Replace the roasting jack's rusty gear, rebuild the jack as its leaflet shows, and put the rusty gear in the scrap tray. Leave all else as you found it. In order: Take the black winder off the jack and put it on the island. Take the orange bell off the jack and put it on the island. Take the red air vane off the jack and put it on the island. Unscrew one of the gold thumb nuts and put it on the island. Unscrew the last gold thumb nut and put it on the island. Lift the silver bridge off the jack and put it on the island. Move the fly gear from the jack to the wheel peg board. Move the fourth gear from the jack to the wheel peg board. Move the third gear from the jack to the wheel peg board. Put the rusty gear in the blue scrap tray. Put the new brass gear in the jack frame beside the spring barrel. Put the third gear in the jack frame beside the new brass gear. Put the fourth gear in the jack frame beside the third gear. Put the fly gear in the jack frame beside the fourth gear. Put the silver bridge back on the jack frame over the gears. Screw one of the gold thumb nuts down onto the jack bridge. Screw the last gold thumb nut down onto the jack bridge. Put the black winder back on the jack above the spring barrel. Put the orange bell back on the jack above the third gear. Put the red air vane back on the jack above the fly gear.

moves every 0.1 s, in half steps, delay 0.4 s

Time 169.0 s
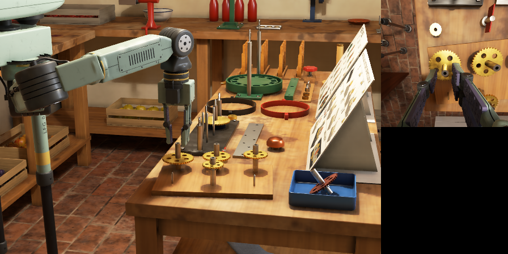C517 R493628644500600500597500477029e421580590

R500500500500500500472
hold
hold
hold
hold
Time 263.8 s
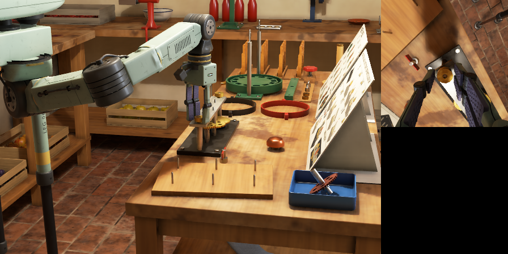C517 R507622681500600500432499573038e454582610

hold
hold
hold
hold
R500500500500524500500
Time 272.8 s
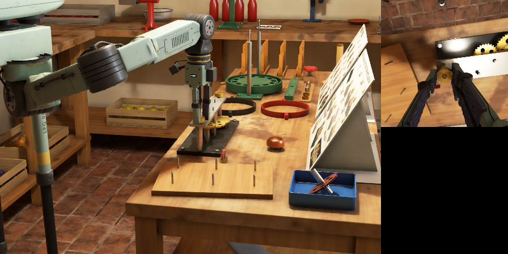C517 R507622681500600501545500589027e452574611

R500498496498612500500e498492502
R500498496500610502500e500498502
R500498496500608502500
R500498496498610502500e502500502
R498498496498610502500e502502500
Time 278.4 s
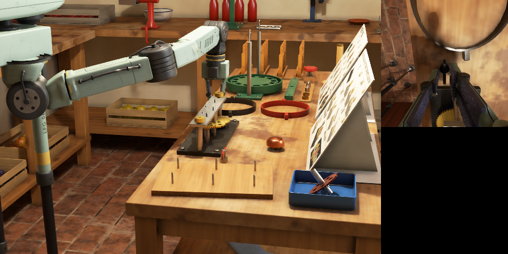C517 R522640770500600500597500477021e479587691

R500500500500500500480
hold
hold
hold
hold
hold
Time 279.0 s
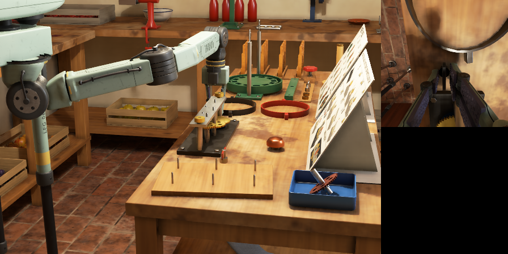C517 R522644770500600500597500477019e480590690

hold
hold
hold
hold
R483476493
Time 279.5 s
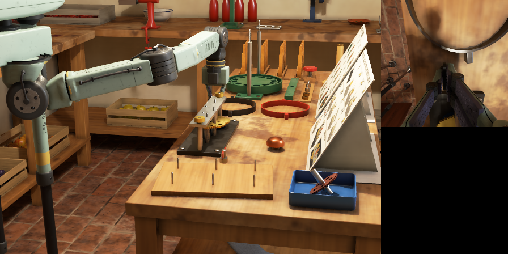C517 R522644770500600500597500477006e480590691

R467450482
R452438467
R445438452
R448436437
R461436430
R485436423
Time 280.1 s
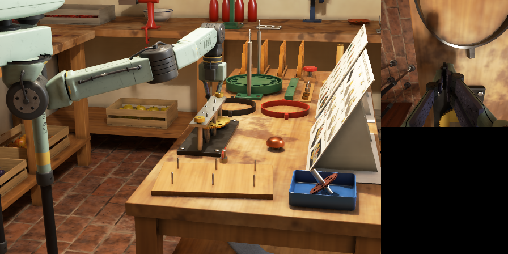C517 R518638768500600500597500477005e480587687

R511442421
R537450421
R555464430
R555486448
R544504465
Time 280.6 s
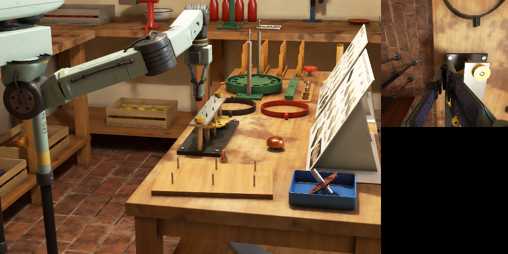C517 R508622752501600501597499477005e478577668

R523508484
hold
hold
hold
R500512498
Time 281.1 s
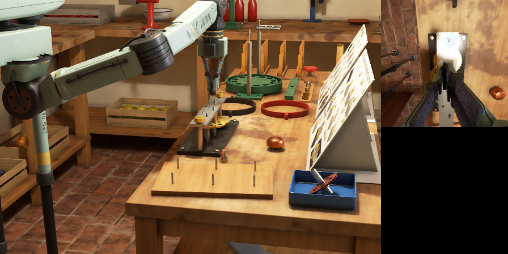C517 R519615736499600500597501477005e477575659

R500524498
R500528500
R500526502
R500516500
hold
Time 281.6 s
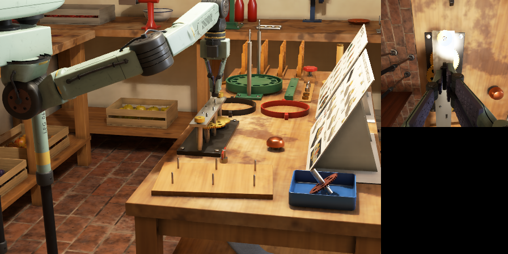C517 R520616735500600500597500477005e477575659

hold
R500500500
R500496500
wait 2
R500496500500500500514
hold
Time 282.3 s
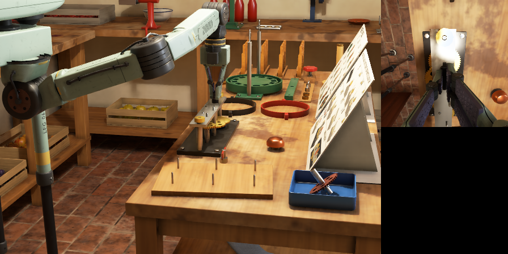C517 R520620735500600500597500477005e477577658

hold
hold
hold
hold
R500484500
R500456500
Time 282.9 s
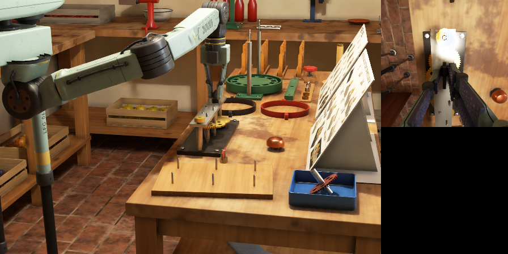C517 R520620735500600500597500477020e477577658

R507438491500500500540
R522438474500500500540
R543460453500500500540
R560490434500500500537
R569516423
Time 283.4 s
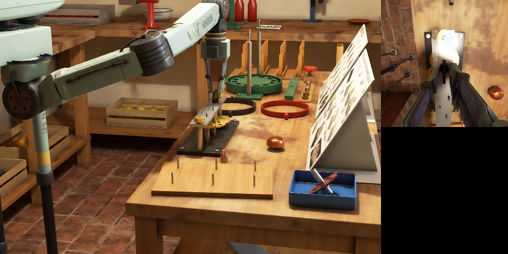C517 R521614735500600500597500477020e477575659

R567532423
R567538425
R565542429
R565546429
R563552430
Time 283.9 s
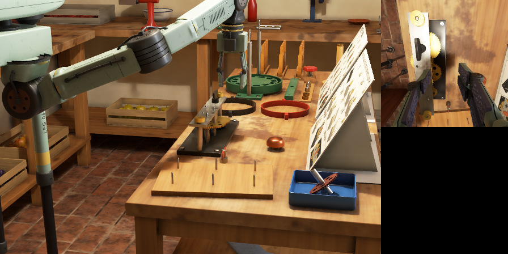C517 R534609720500600500597501477057e476573657

R560554434
R560560434
R551558446
R537554461
R523538478
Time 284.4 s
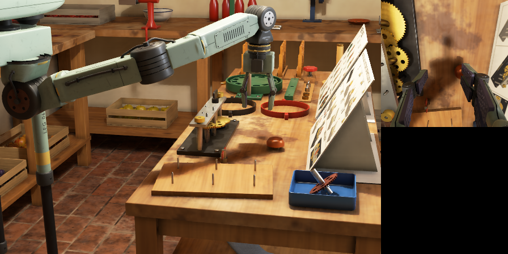C517 R552621701499600500597501477064e477580654

R509516491
hold
hold
hold
R500522502
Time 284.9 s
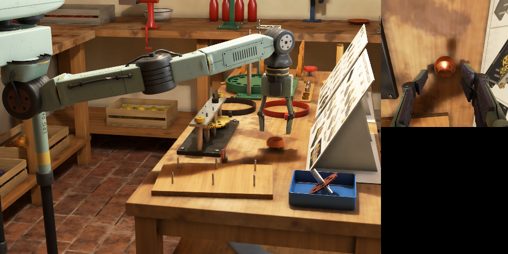C517 R562634690499600500597501477064e480587656

R500544502
R500546500
R500534500
R500518500
hold
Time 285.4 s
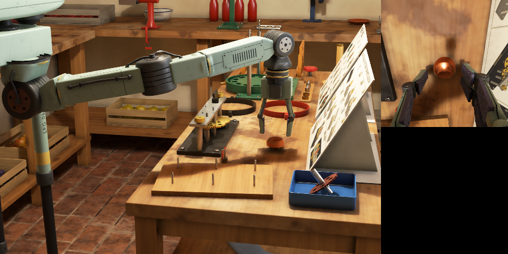C517 R562637690500600500597500477064e480588655

hold
R500498502500500500460
R500500502500500500460
R500500500500498500460
R500500498500500500460
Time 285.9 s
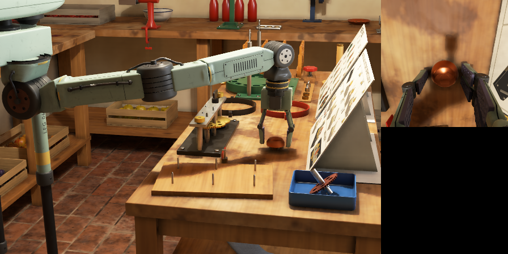C517 R562643690500600500597500477064e480592654

R500500500500500500460
R500500500500500500490
R500500500500500500490
R500500500500500500490
hold
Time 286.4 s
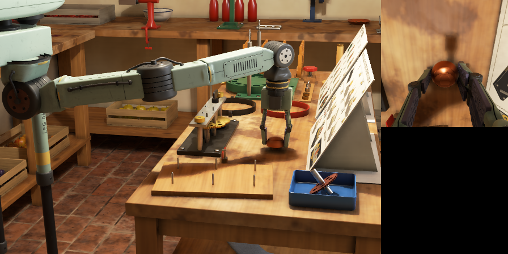C517 R562643690500600500597500477051e480592654

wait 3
R483476509
R463452521
R444438530
R430436537
R423438541e484472467
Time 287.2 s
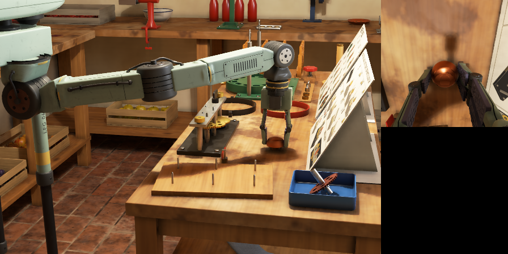C517 R562643690500600500597500477050e480592654

R421442541
R421448541
R417448546
R415452546
R419460544
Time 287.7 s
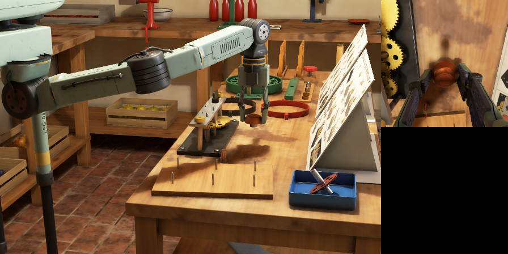C517 R545627699501600500597499477050e476584644

R432476537
R450494527
R471500516
hold
R500500500
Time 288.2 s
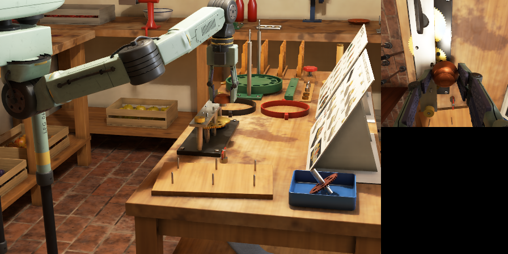C517 R523615711501600500597499477050e472576640

hold
hold
hold
R500512502
R500524502
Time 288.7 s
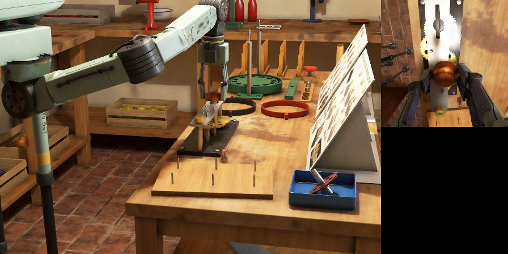C517 R518615713500600500597500477050e471575639

R500528500
R500524500
R500514500
hold
hold
R500500500
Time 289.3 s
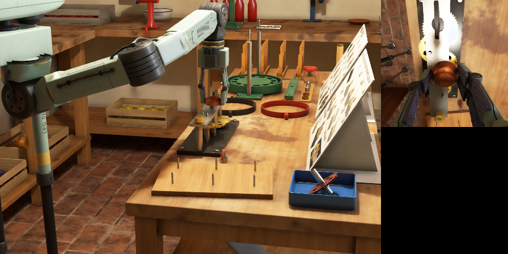C517 R518619713500600500597500477050e472577639

R500496500
hold
hold
R500496500500500500514
hold
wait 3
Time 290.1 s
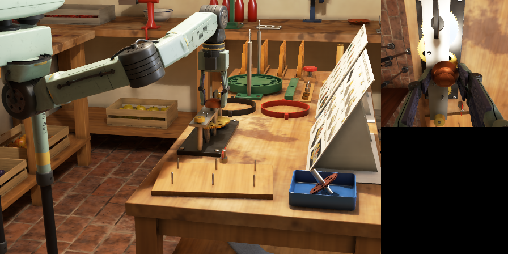C517 R518620713500600500597500477050e472578638

hold
R500488500
R500468498
R501460482500500500460
R505472454
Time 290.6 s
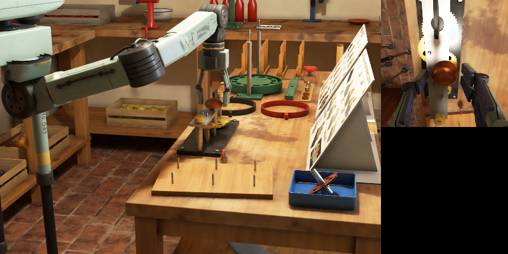C517 R518620713500600500597500477064e472578638

R507494425
R508510411
R509522403
R510528405
R508534409
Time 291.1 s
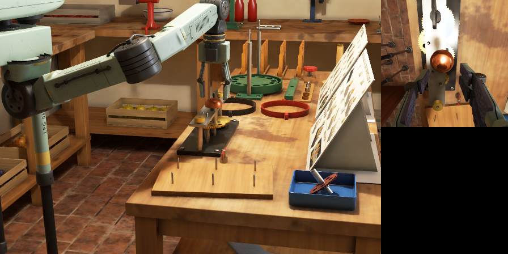C517 R519613707500600500597500477055e470575636

R508540409e462514444
R508544413e459502451
R508550415
R506552433
R503552456
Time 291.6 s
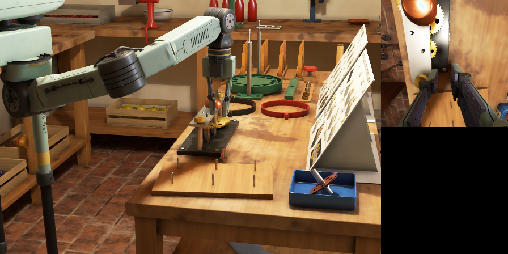C517 R521620682500600500597500477024e462579620

R503536478
R501516492
hold
hold
R500520500
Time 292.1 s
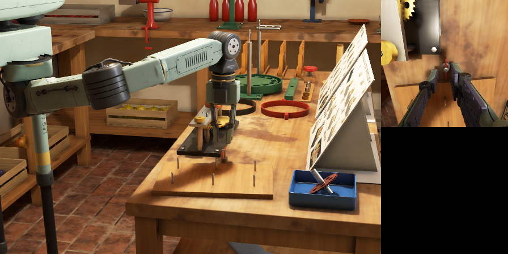C517 R523633664499600500597501477024e453584609

R500542500
R500546500
R500534500
R498518500
hold
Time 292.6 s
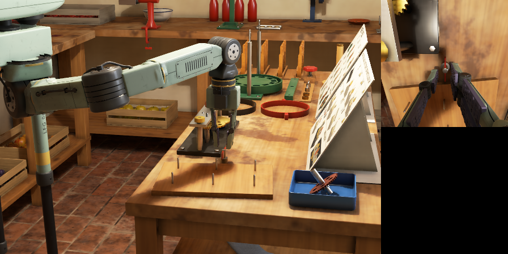C517 R523637664500600500597500477024e453586608

hold
R502498500500500500476
hold
R500500500
hold
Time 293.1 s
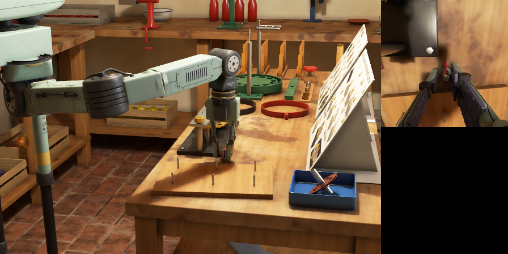C517 R523643664500600500597500477024e453589607

hold
hold
hold
hold
hold
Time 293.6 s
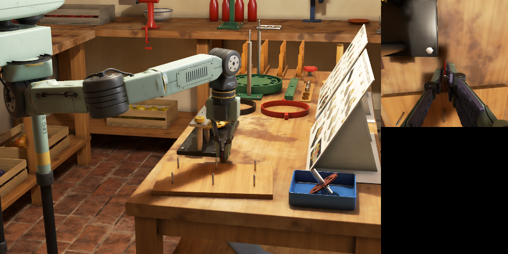C517 R523643664500600500597500477010e453589607

hold
R498468506
R495434516
R488414535
R484412553
R479420570
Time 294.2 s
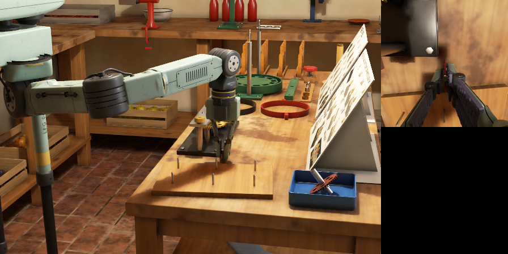C517 R523643664500600500597500477009e453589607

R475428582
R472442588
R472456590
R475482576
R482504555
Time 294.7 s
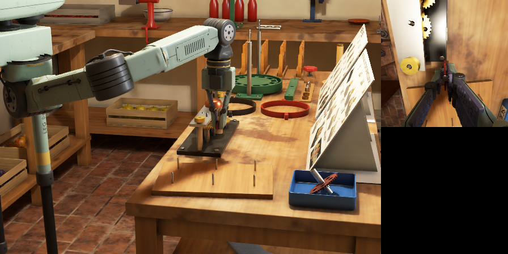C517 R520623675500600500597500477009e456578613

R492510527
R497504508
hold
hold
R504512500500502500500
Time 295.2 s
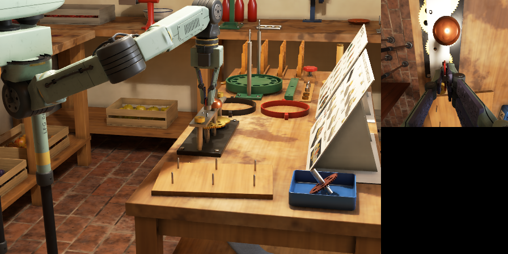C517 R513614696500600499597500477009e461572624

R504524500500504500500
R502528500500504500500
R500524500
R500514500
hold
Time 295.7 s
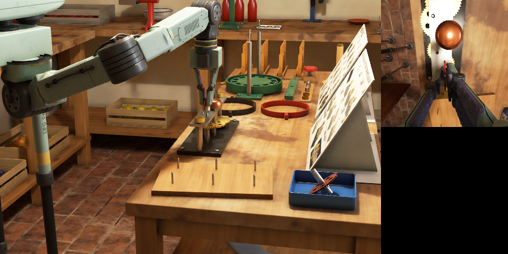C517 R513615697500600500597500476009e462572624

R502506500
hold
hold
R502500500
R502496500
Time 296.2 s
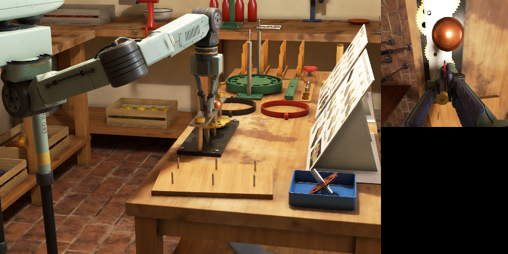C517 R513620697500600500597500475009e462574624

hold
hold
R502496500500500500515
hold
hold
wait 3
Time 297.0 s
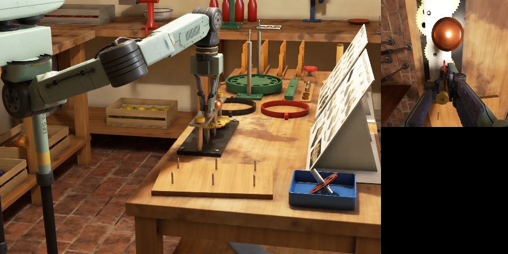C517 R513619697500600500597500475014e462574624

R500482500
R500450500
R498420500500500500536
R500404500
R500404500
R500416500
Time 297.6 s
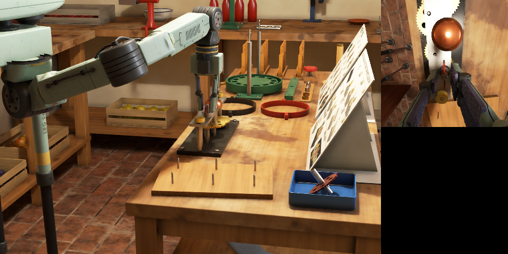C517 R513618697500600500597500475024e462573624

R500444500
R500476500
R500498500500500500500
hold
hold
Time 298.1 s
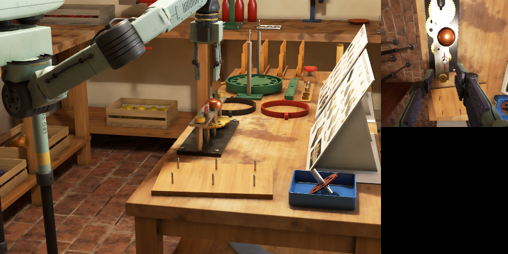C517 R513595697500600500597500475045e460563629

hold
hold
R502502500
hold
hold
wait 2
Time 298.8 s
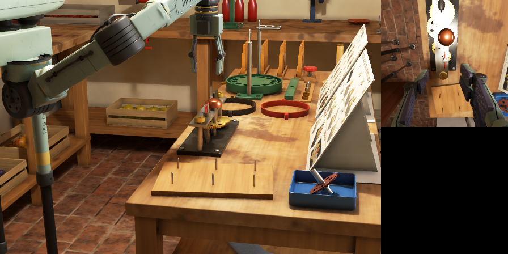C517 R513592697500600500597500475060e460561630

hold
hold
hold
hold
hold
